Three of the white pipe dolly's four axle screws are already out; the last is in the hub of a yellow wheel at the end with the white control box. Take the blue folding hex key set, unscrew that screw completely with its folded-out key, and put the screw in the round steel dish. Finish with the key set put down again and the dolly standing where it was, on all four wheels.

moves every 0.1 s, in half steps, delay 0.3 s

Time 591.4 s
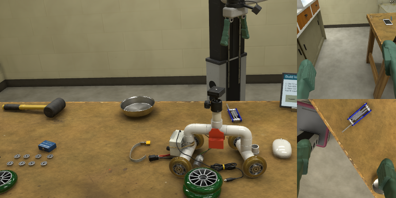C525 R571596566500600500418500443100e513532574 L762593638484522404403479511100e713575708

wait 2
R504502505501502497500
R513502509504504494500
R520504515507504488500
R528504518509506482500
R537504522512510479500
R546502527515514475500
R552498531517518470500
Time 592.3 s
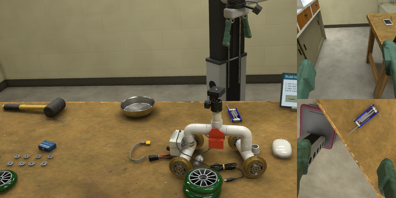C525 R575597568507600504416508446100e513533574 L762593638484522404403479511100e713575708

R559492532521522466500
R566486531525528464500
R570478527528532460500
R571470519529536458500
R569462510532542456500
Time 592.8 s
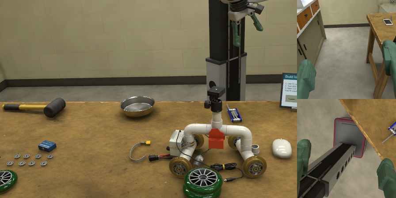C525 R588596576534592516415538464100e511537575 L762593638484522404403479511100e713575708

R565454498536550454500
R559448481538556453500
R550446461540562454500
R534448440543568455500
R513454421545574459500
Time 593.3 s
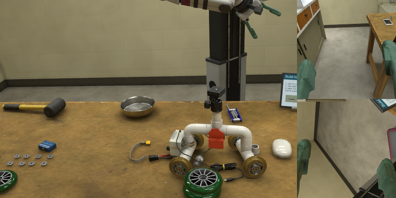C525 R607586579574565518433573514100e508543579 L762593638484522404403479511100e713575708

R490466405546580461500
R466482395546586463500
R434502389548590466500
R404524390548594471500
R375548400548600475500
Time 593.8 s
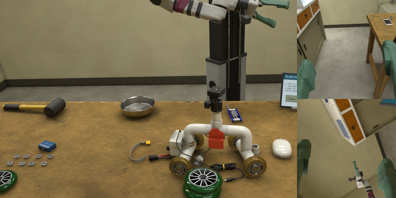C525 R611574559593531478494569573100e504549588 L762593638484522404403479511100e713575708

R347566420549604481500
R325582448547604487500
R305594481546606494500
R297600514546608498500
R301600538546608498500
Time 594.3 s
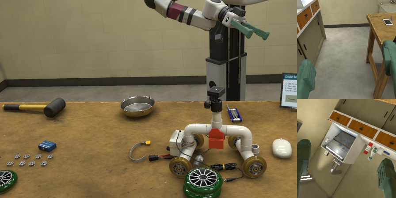C525 R585583534558534426568530567100e500554601 L762593638484522404403479511100e713575708

R332602551547604496500
R393598544547588487500
R470586516541564474500
R531566485531542468500
R570546469526524466500
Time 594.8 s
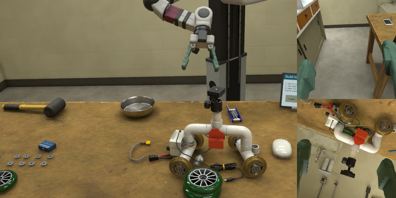C525 R532613539478571433597510479100e498559614 L762593639484521404403479511100e713575708

R588532465522514463500
R597522467521508461500 L500500500
R604512471520504464500
R608502476521498466500
R608498480520492468500 L500500500
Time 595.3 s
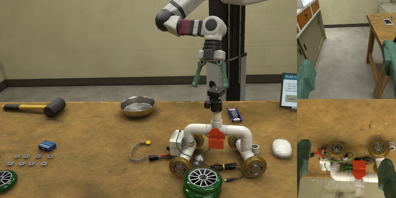C525 R545628534488592462587491452100e509578603 L762593638485522404403479511100e713575708

R595500490520482477500
R562514506519470493500
R526528517514464507500
R499534522510464513500
R489532523509468514500
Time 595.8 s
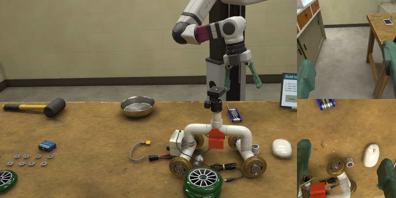C525 R572630530515597482587479456100e525589588 L762593638484522404403479511100e713575708

R487530524509472514500
R487526524508474512500
R491520522507478510500
R492518519507482510500
R493514514506486508500
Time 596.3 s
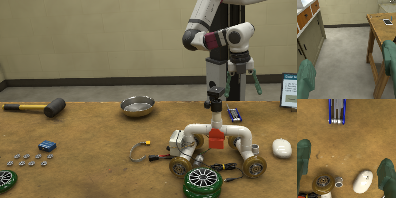C525 R572638536507600495598492484100e535597588 L762593638484522404403479511100e713575708

R496510511504490505500
R496506506504494503500
R497502504
hold
hold
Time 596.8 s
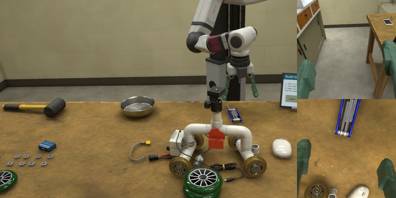C525 R570642540501600501600499497100e539601591 L762593638484522404403479511100e713575708

R499512507506500499468
R498526514515500499500
R497540521524500500500
R494548525529500500500
R493554528530500499500
R495556527530500499500
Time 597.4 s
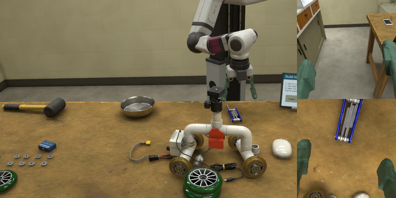C525 R570645542500600507600500498100e540601591 L762593638484522404403479511100e713575708

R495554522524500500500
R499546516518500500500
R501534511512500501500
R501522506507500501500
R500510504
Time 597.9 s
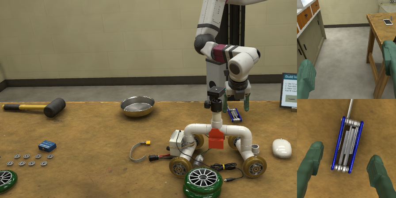C525 R568660549501594534600500498068e547603588 L762593638484522404403479511100e713575708

hold
R498500501
hold
R500502500500500500484
R501508502
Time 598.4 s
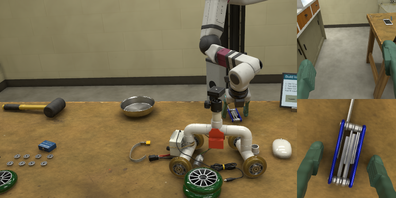C525 R568665551500591541600500498068e551604587 L762593638484522404403479511100e713575708

R500512504500498500500
R499512503
R499512503
R499514503
R497514504502500499460
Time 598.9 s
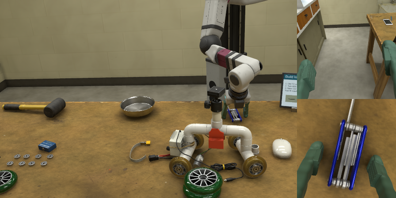C525 R568666551500591541600500499068e552604587 L762593638484522404403479511100e713575708

R497514504502500499460
R501514502502500499490
R504514503502500499490
R502514504502500499490
R502514504502500499490
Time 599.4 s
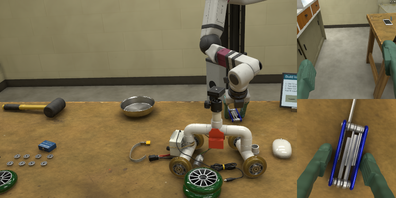C525 R568666551500592540600500499040e551604587 L762593639484521404403479511100e713575708

R502514504502502499490
hold
hold
hold
R502514504502500499500
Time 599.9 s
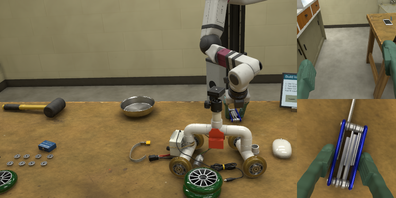C525 R568666551500592540600500499037e552604587 L762593639484521404403479511100e713575708

hold
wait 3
R500484496496500500500
R499458489491502500500
R492454488489510501500
R484468494493522499500
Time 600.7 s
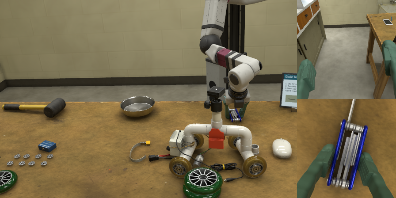C525 R568666551500592540600500499036e552604587 L762593639484521404403479511100e713575708

R478484499496530497500
R477494502499536498500
R477498502499538498500
R478498501499538498500
R478496501502538499500
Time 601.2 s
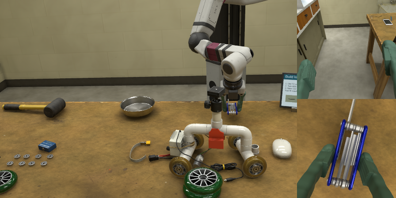C525 R564658549507595532598500481036e541601589 L762593639484521404403479511100e713575708

R479492503504536498500
R479490503504536498500
R479490503504536498500
R481490502504536498500
R483488501504538498500
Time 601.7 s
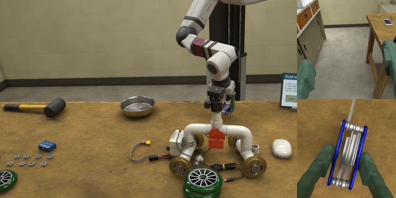C525 R559657550519594529585499447036e529594591 L762593638484522404403479511100e713575708

R483486501505538497500
R484486503505536497500
R484486503505536497500
R483486501508536498500
R485486501508536498500
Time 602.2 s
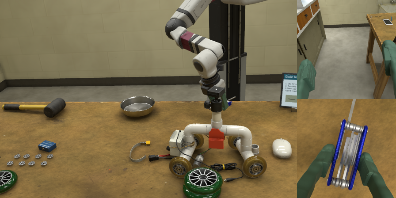C525 R554654550530593524561501421036e518586593 L762593638484522404403479511100e713575708

R487484500508536498500
R487484500509536496500
R487484502509536496500
R487484500510536498500
R487484500510534498500
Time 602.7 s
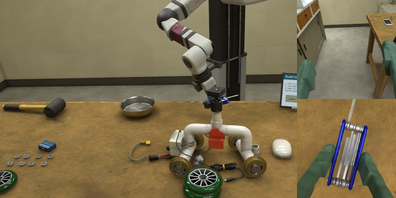C525 R550650550538591518530506405036e510576595 L762593638484522404403479511100e713575708

R488484499510534498500
R488484499511536499500
R488484497510536498500
R489484496512534497500
R489484496512534497500
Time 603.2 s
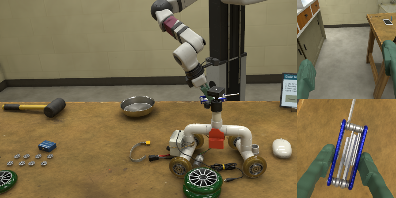C525 R546646550546588512496515401036e505566595 L762593638484522404403479511100e713575708

R489486496512536497500
R489486496512536497500
R489486496513534498500
R489486496513534498500
R491486495512534497500
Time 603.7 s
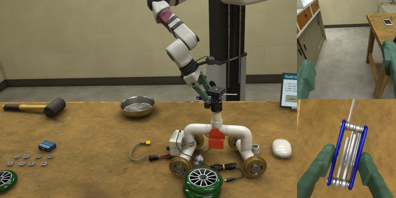C525 R543642549551586505464526411036e503557594 L762593638484522404403479511100e713575708

R490488494512534497500
R488490494512536497500
R490488494512536497500
R490488494513534498500
R489490492513534498500
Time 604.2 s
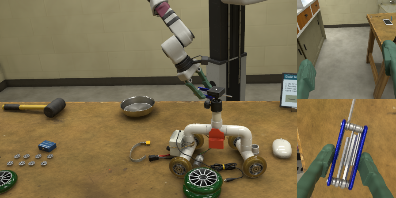C525 R541638548553585498440536428036e502549593 L762593638484522404403479511100e713575708

R488492493512534497500
R488492493512534497500
R488492493512534497500
R488492493512536497500
R488494493510536498500
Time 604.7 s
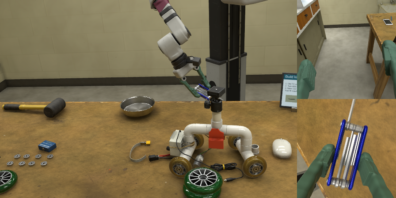C525 R537635545553584489420545460036e502542592 L762593638484522404403479511100e713575708

R488494493510534498500
R488496493512534497500
R488496493513536498500
R488496493510536498500
R486496493508532498500
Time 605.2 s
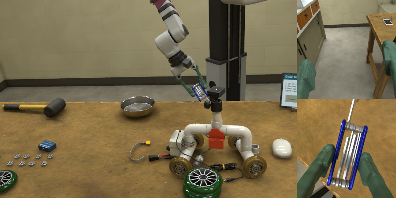C525 R534634543550585482414549491036e503537590 L762593638484522404403479511100e713575708

R487498495508528498500
R491500495506522499500
R494500496504514498500
R497498499502506499500
R500498500500502500500
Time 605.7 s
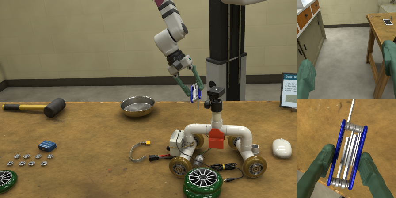C525 R530633541544586474417550525036e504533588 L762593638484522404403479511100e713575708

hold
R500500500
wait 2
R500508500e500508500 L500510500e500510500
R500524500e500524500 L500526500e500526500
R502540499e496544506 L500540500e499538498
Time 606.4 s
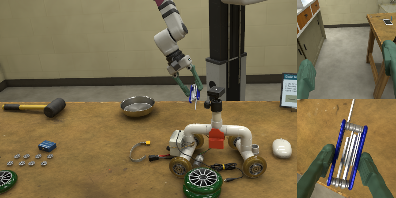C525 R530633541543586473419550530036e504533588 L762593638484522404403479511100e713575708

R502550499e490560516 L500548500e500544496
R502548499e493554512 L500546500e500544496
R500544500e497546504 L501542502e499542498
R500542500e500540500 L501542502e500540500
R500538500e504534494 L500538500e501540502
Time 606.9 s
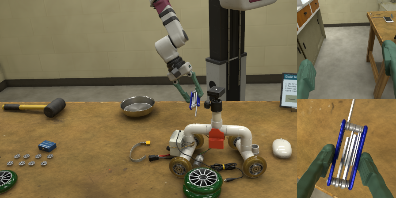C525 R530641541543586473419550529036e503542590 L762601638484522404403479511100e713583708

R500526500e512514479 L500526500e501532506
R500510500
hold
L500500500
hold
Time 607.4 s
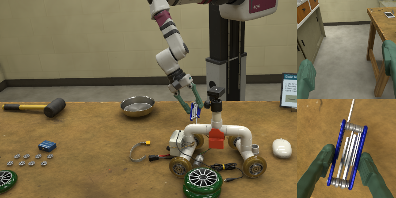C525 R530652541543586473419550530036e504552589 L762612638484522404403479511100e713594708

hold
R500502500499502503500
R501504497497502504500
R501506497498502505500
R503504496495502504500
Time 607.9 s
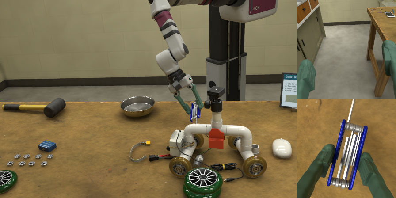C525 R530652541543586473419550529036e504552588 L762612638484522404403479511100e713594708

R505504496495504503500
R503504496495502504500
R505506496495502504500
R504508494494504505500
R505512491492506511500
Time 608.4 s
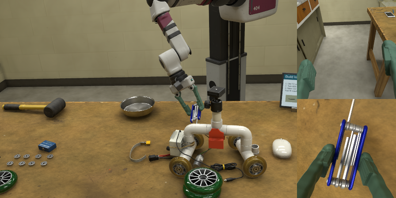C525 R530653540539587470417548530036e502554592 L762612638484522404403479511100e713594708

R506514488487508515500
R507520481483510519500
R508522479481512520500
R504518476484510518500
R501512478491506513500
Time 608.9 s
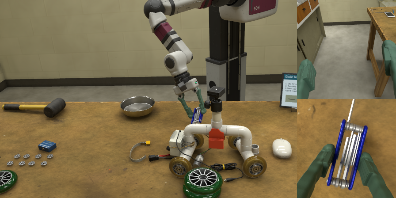C525 R531656538530588463415542531036e498568603 L762612638484522404403479511100e713594708

R499506483494504507500
R498502490
R497500495497500495500
R497500499497498488500
R497500499494498487500
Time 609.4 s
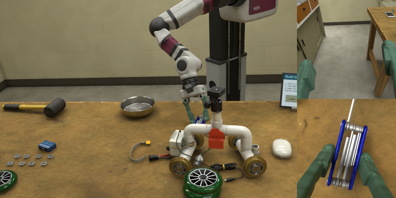C525 R532660532515586452412534533036e502588611 L762612638484522404403479511100e713594708

R499500498495500489500
R499500498497500493500
hold
hold
R502498499500502500500
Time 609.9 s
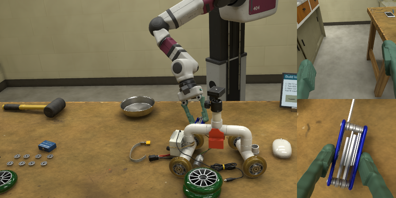C525 R532661531522583448415543532036e502587611 L762612638484522404403479511100e713594708

R500498496
R500498496499500498500
R498498496498500496500
hold
R498500501498500496500
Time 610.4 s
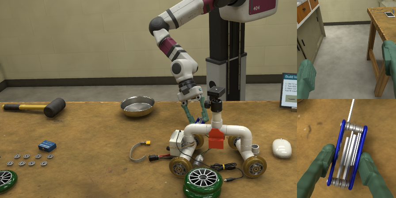C525 R532661530523582448416544532036e502587611 L762612638484522404403479511100e713594708

R500500500
R499500498497500495500
R499500498497500495500
R499500498497500495500
R498500496497500495500
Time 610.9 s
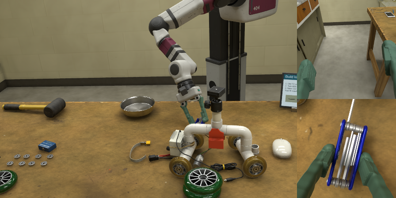C525 R532661530526581447417547531036e501586611 L762612638484522404403479511100e713594708

R498500496498500496500
hold
hold
hold
R502500499503500505500
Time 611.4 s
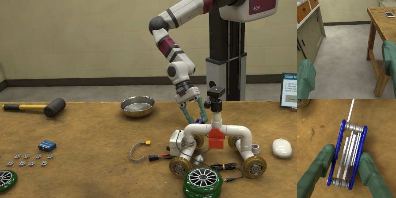C525 R531661530530578445420552530036e501586611 L762612638484521404403479511100e713594708

R501500502506500513500
R502500504509500520500
R503496505509500524500
hold
R501498502501500502500
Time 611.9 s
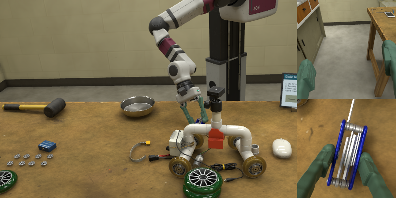C525 R532661530528580446418549531036e502586611 L762612638484522404403479511100e713594708

R498500501497500495500
R497500499496500491500
R499500498495500489500
R499500498496500491500
hold
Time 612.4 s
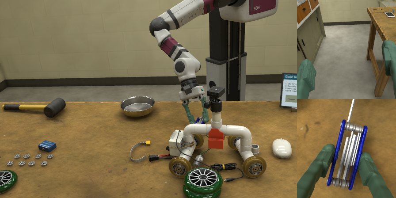C525 R532661530518584450414538533036e502587610 L762612638484522404403479511100e713594708

hold
R500498500
hold
hold
R499500498498500496500
R499500498497500495500
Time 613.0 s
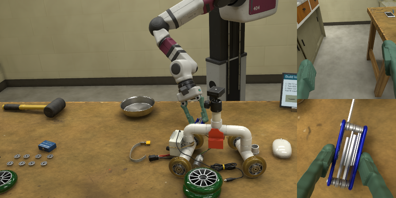C525 R532661530524582447416544532036e502587611 L762612638484522404403479511100e713594708

R499500498497500495500
R499500498497500495500
R499498498497500495500
R499500498498500496500
R499500498498500496500
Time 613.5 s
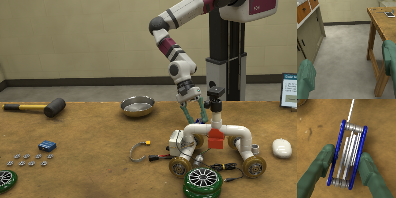C525 R531661529527580446418548531036e502586611 L762612638484522404403479511100e713594708

R499498498497500495500
R499498498
hold
hold
hold
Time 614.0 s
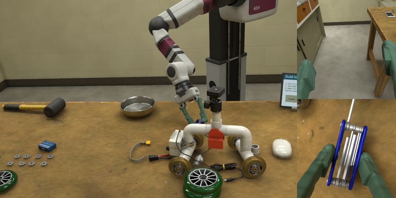C525 R531661529530578445420552530036e501586611 L762612638484522404403479511100e713594708

hold
R498496501504500500500
R498494501511498499500
R496492502513496498500
R494492501514494496500
R492492502513492494500
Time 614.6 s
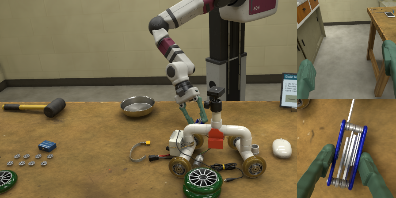C525 R531661529530578445420552530036e501585610 L762612638484522404403479511100e713594708

R494492501514492496500
R494492501514494496500
R494492501514494496500
R493492499514494496500
R493492499515492495500
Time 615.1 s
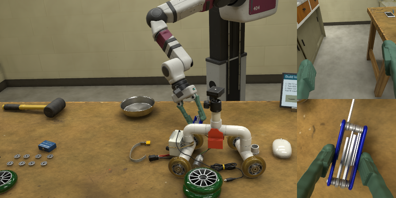C525 R530658529536583458420551531036e500575601 L762612638484522404403479511100e713594708

R492492497519490493500
R493490494523486492500
R493490494524486491500
R493492494522486490500
R493492494522488490500
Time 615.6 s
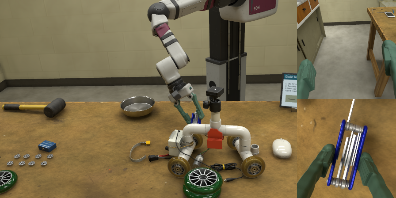C525 R528656529543586473420550532036e502569592 L762612638484522404403479511100e713594708

R493492494523488492500
R492494493519488493500
R495496494516490492500
R496496495513492494500
R498498496510496498500
